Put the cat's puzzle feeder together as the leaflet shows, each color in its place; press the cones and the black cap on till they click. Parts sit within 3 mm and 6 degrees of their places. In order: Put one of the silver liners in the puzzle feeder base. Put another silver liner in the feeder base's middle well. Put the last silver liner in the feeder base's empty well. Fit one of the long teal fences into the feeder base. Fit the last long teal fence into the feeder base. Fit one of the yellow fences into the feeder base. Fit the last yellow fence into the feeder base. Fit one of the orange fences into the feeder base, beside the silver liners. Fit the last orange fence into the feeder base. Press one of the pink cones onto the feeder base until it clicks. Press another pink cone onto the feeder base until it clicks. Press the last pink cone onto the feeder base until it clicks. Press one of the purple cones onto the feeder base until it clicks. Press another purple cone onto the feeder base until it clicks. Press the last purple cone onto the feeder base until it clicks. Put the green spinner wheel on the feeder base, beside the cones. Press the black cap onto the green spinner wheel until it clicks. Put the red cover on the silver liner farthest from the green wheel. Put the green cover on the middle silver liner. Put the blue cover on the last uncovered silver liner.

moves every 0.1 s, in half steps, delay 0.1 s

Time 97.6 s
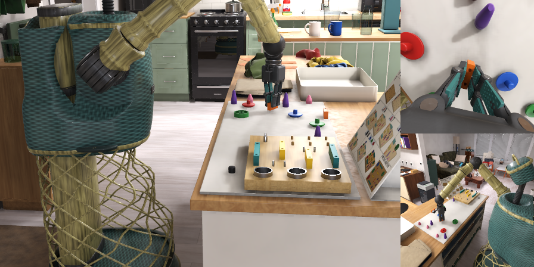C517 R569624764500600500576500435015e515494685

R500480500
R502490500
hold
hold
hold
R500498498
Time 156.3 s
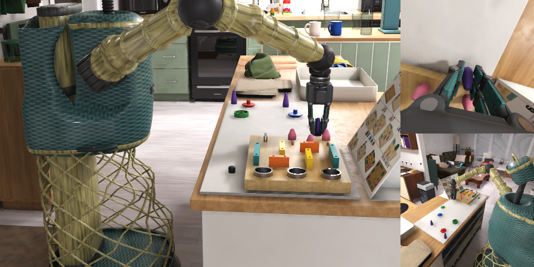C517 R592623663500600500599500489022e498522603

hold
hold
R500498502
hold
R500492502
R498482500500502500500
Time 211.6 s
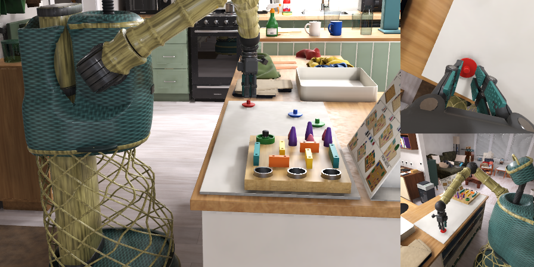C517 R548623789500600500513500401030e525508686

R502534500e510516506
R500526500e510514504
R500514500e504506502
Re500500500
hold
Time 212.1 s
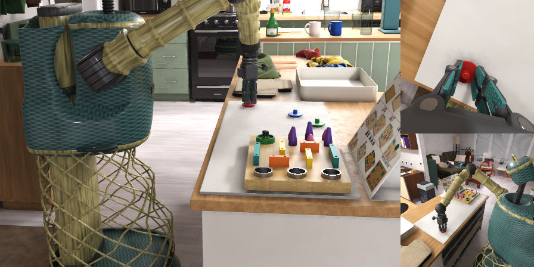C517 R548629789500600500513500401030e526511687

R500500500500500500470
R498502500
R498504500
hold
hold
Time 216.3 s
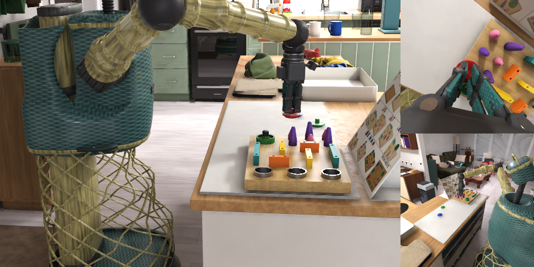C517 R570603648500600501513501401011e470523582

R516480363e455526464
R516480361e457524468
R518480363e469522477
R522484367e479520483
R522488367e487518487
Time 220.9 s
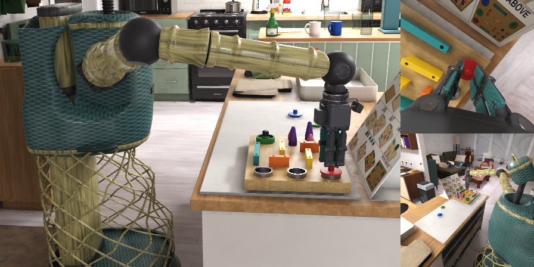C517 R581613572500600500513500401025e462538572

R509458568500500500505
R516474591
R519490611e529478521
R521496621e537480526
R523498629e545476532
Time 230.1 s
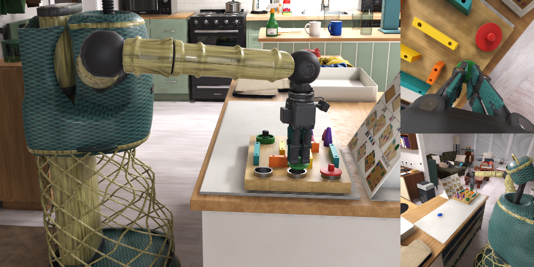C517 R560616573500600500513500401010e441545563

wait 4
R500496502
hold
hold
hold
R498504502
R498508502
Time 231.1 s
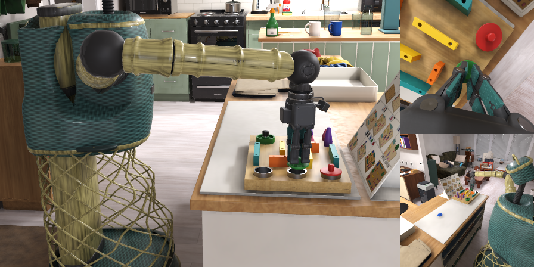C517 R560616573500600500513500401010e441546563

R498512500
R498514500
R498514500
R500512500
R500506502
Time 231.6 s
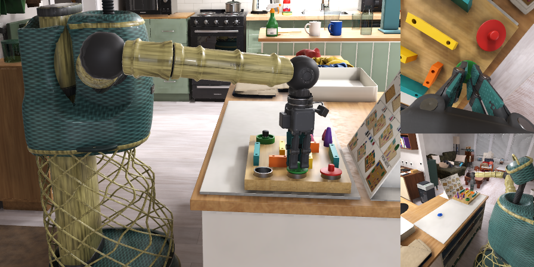C517 R560620573500600501513501401010e441547563

hold
hold
hold
R500502500500500500515
hold
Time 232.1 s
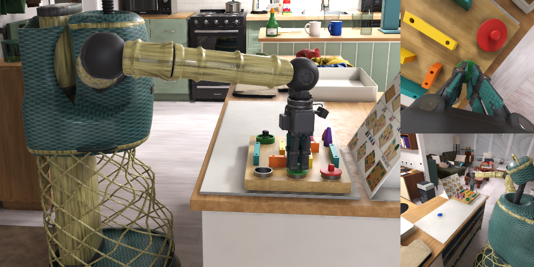C517 R560620573500600500513500401011e441547563

R500500502
hold
R500494502
R500488502
R500472506
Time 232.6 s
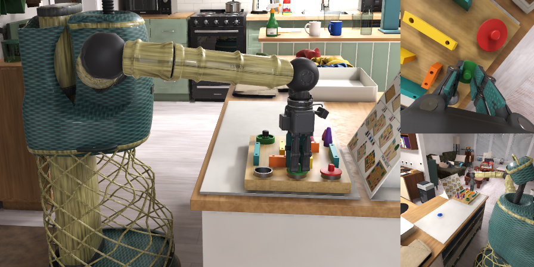C517 R560619573500600500513500401026e441546563

R498450512
R499438524e496490502
R502436538e506482506
R509450560500500500504e514472511
R516470587e527468515
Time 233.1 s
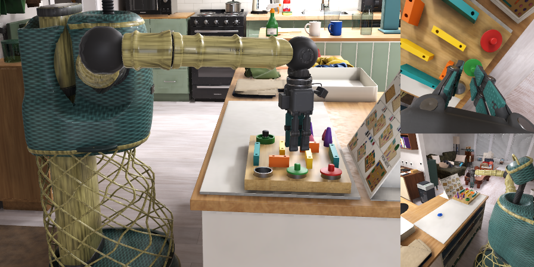C517 R560606580500600500513500401026e440543563

R522490607e539468520
R525500621e551464526
R527502629e559458532
R528498635e566456539
R528498637e570460543
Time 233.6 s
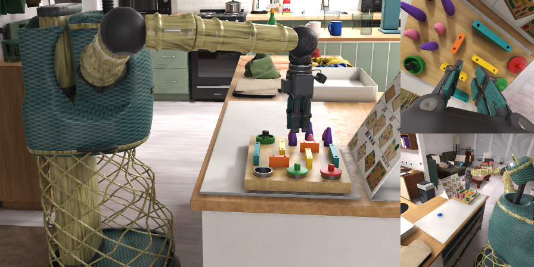C517 R567604611500600500513500401030e452533570

R524500637e568462545
R520502635e570464549
R520502637e570464553
R520502637e574466559
R522502635e575470565
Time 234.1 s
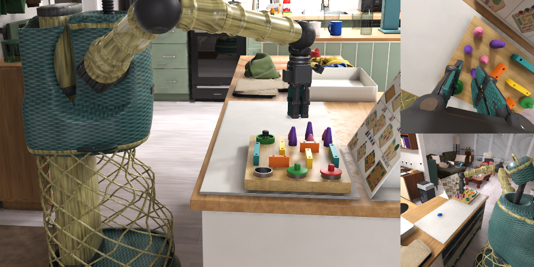C517 R573604648500600499513500401030e472522583

R524506633e575474569
R526508633e579476577
R526506633e577480581
R524506635e575484585
R524506635e572486589
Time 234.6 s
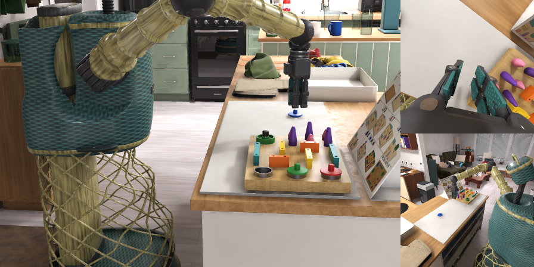C517 R580606688500600500513500401030e497513609

R528506639e572490597
R526506641e570494603
R522506641e564498605
R518510633e558502601
R519518621e552510594
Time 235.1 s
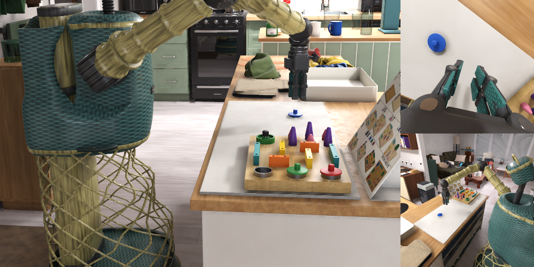C517 R585608722500600500513500401030e512511632

R520532601e547518582
R517544581e539524568
R512548559e532526551
R508544536e523524533
R507532520e515518519
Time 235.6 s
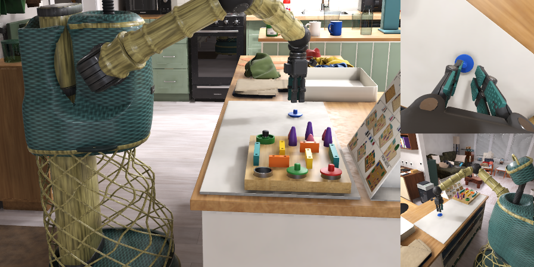C517 R589620746500600500513500401030e525517655

R504516508e508510506
hold
hold
R500500498
hold
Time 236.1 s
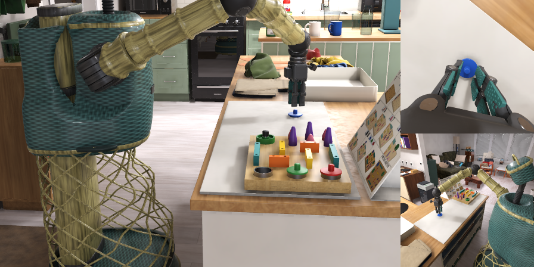C517 R590622747500600500513500401030e526519655

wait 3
R498502500
hold
R500500500
hold
hold
R498506500
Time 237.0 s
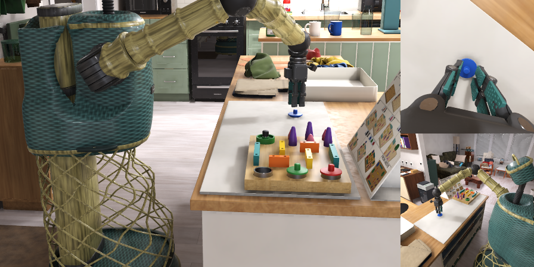C517 R590622747500600500513500401030e526519655

R498514500
R498526500
R498534500
R498526500
R500512500
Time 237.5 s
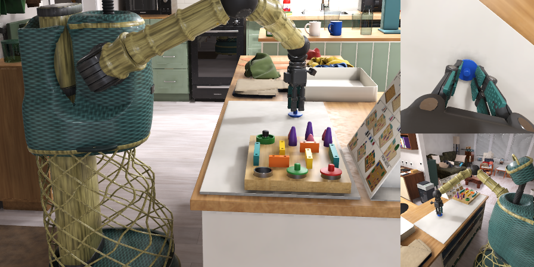C517 R589627747500600500513500401030e527520656

hold
hold
R500500500500500500470
hold
hold
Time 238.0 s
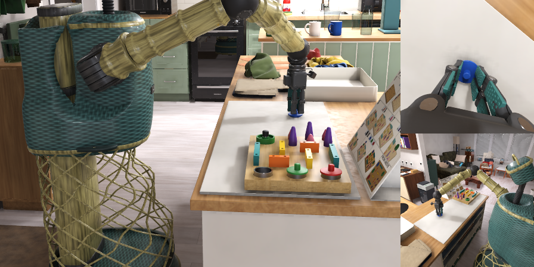C517 R589629747500600500513500401018e528521656

hold
hold
R498500500
hold
R500500500
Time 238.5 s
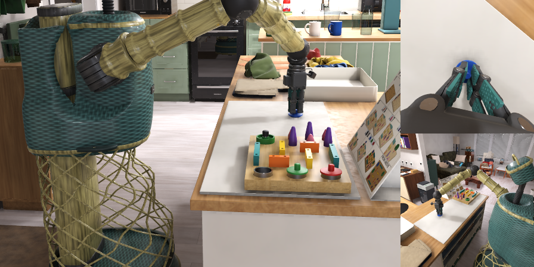C517 R589629746500600500513500401011e527521656

hold
R500494500e500502496
R498484500e498498496
R498470500e494490496
R498462502
R500466502
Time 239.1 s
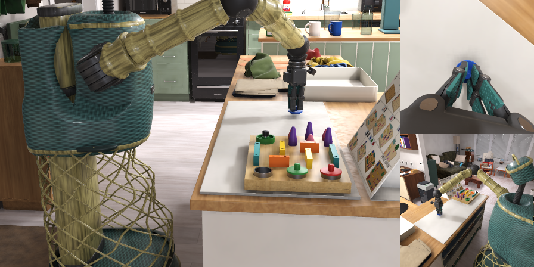C517 R589624746500600500513500401011e527520655

R500478500
R500490500
hold
hold
R498494498
R496486492
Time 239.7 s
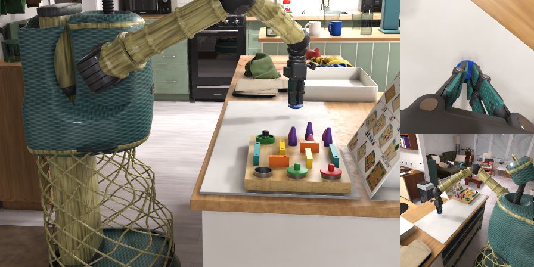C517 R589620746500600500513500401011e525517655

R491478478
R486474461e480486461
R481480437e472490441
R475486417e465490426
R468490395e454488410
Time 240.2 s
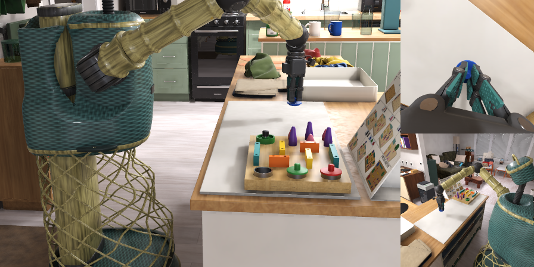C517 R585615735500600500513500401011e518513642

R465490378e444490400
R465490372e438498397
R465492370e434502399
R463490372e428504401
R459486372e420506403
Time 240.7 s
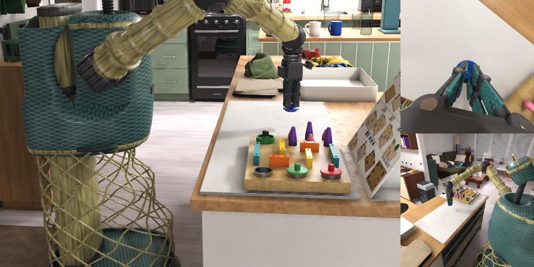C517 R576613702501600501513501401011e500513613

R457488370e416512406
R457488370e412518408
R457488368e408522412
R459488368e407528420
R461488370e407534424
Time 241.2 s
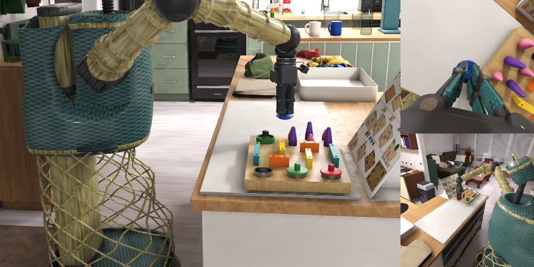C517 R566610670501600501513501401011e480516592

R463488374e409538432
R461490372e407542436
R457490368e402550440
R461488368e408552448
R467488373e418552457
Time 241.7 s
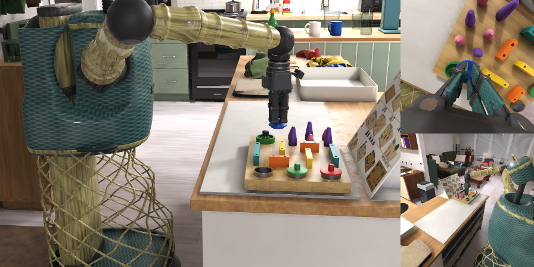C517 R554606630501600501513501401011e448532569

R465488370e420558461
R460488366e417568463
R459488368e425570469
R465488376e439562477
R470490397
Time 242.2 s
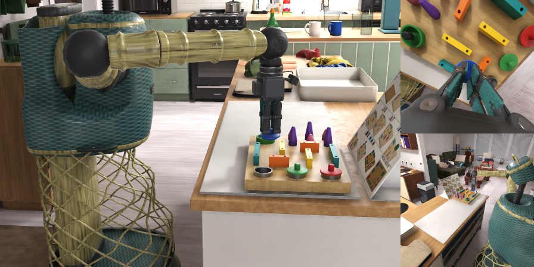C517 R544604598501600502513501401011e429547560

R475494419
R482504441
R490516460
R495532478
R498542492
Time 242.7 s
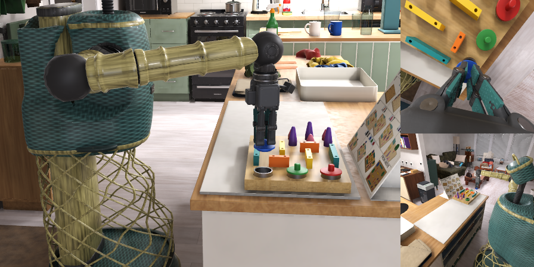C517 R538606576500600501513501401011e420559557

R500546498
R500540502
R498524502
R498508502
hold
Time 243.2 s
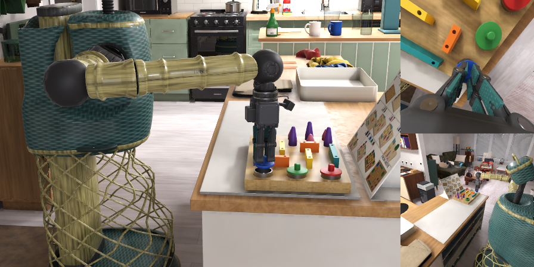C517 R538615576500600500513500401011e419561557

R500500500
hold
hold
hold
hold
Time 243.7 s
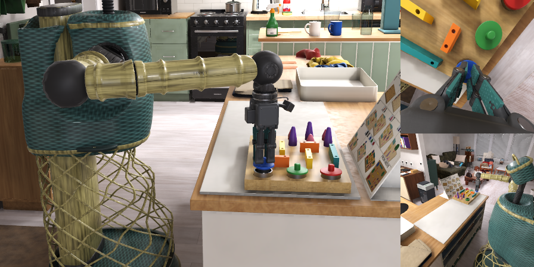C517 R538616576500600500513500401011e419561557

R500496504
R500496504
hold
hold
hold
R500504504
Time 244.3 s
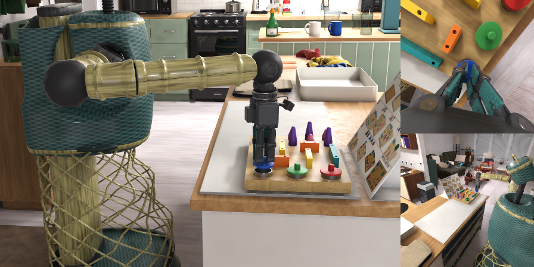C517 R538615576500600500513500401011e419561557

R500508506
R500512506
R500514504
R500514502
R498510500
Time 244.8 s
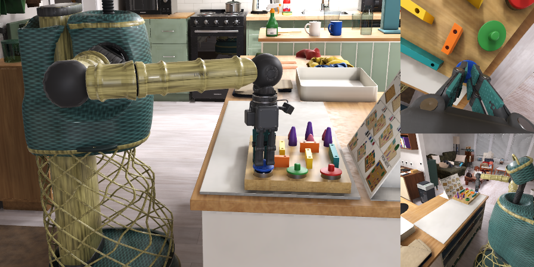C517 R538618577500600500513500401011e419562557

R498506500
hold
hold
R500500502498500502514
hold
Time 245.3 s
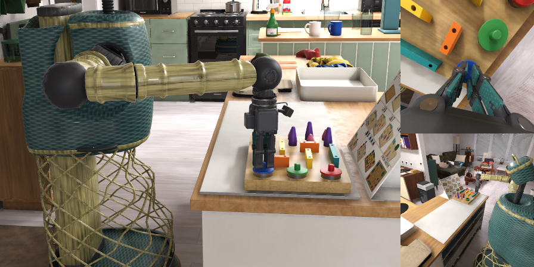C517 R538619577500600500513500401011e419562557

R500502502500500500500
R500500500
R500494500
R500488502
R500474504
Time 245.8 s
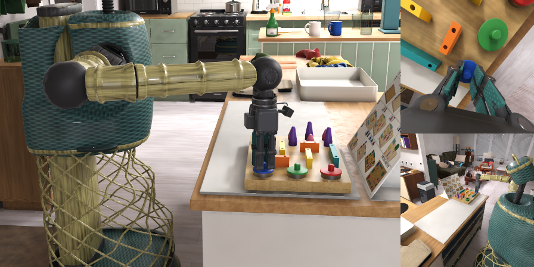C517 R538619577500600500513500401025e419562557

R502454504
R506434510500500500540
R507420518500500500540
R517414531500500500540e524454509
R526416547500500502540e537440514
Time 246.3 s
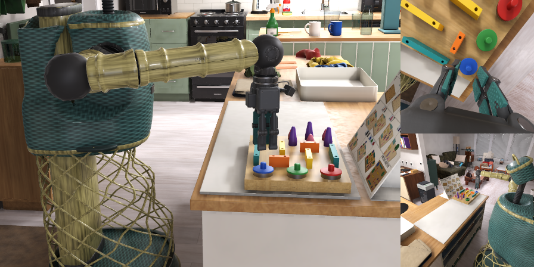C517 R540601580501600500513500401064e422554558

R532426555500500502540
R532432553500500500533
R522446541
R513468525
R506488508500500500500
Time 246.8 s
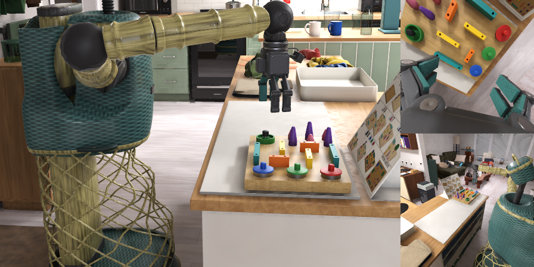C517 R547585592500600500513500401112e430540562

hold
hold
hold
hold
R500498502
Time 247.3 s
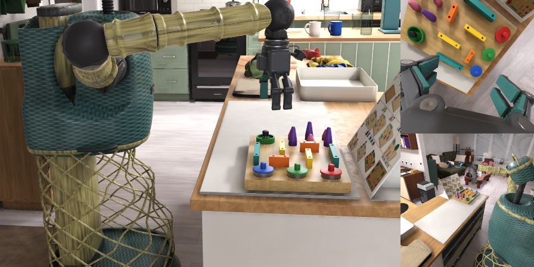C517 R547585592500600500513500401112e431539563

hold
hold
hold
hold
hold
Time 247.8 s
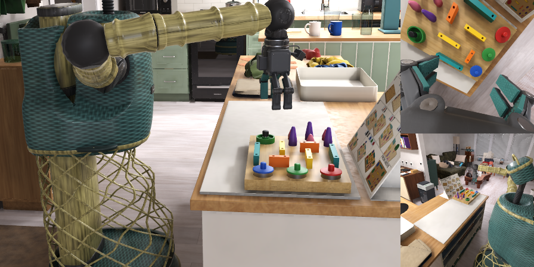C517 R547585592500600500513500401112e431539563

hold
hold
hold
hold
hold
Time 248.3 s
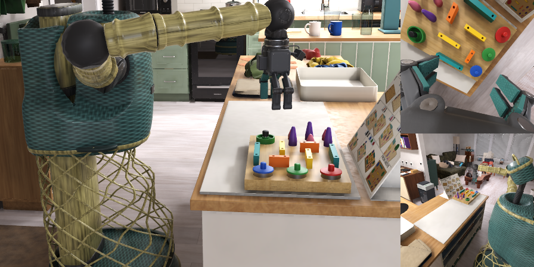C517 R547585592500600500513500401112e431539563

done
